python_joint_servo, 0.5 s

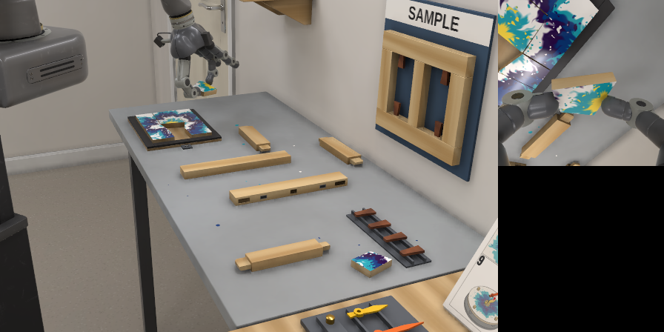R joints -8 50 -1 98 -33 26 26, 685 34 919, 24 -15 -96, 97 0 24, 42, tips 0 -35 158, 30 126 155, 0 31 160, -30 122 160. Torso joints 888. Base. Camera -577 -792 1355, 80 44 -40, 48 -88 0
arm.servo_j([-0.145, 0.865, -0.016, 1.709, -0.574, 0.445, 0.453])
arm.gripper.move(0.042)
arm.move_thumb(0.000, -0.035, 0.158)
arm.move_index(0.030, 0.126, 0.155)
arm.move_middle(0.000, 0.031, 0.160)
arm.move_ring(-0.030, 0.122, 0.160)
torso.move(0.888)
base.move(0.000, 0.000, 0.000)

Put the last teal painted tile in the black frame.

arm.servo_j([-0.177, 0.747, -0.040, 1.999, -0.767, 0.139, 0.224])
arm.gripper.move(0.028)
arm.move_thumb(0.000, -0.023, 0.153)
arm.move_index(0.030, 0.125, 0.156)
arm.move_middle(0.000, 0.012, 0.153)
arm.move_ring(-0.030, 0.125, 0.156)
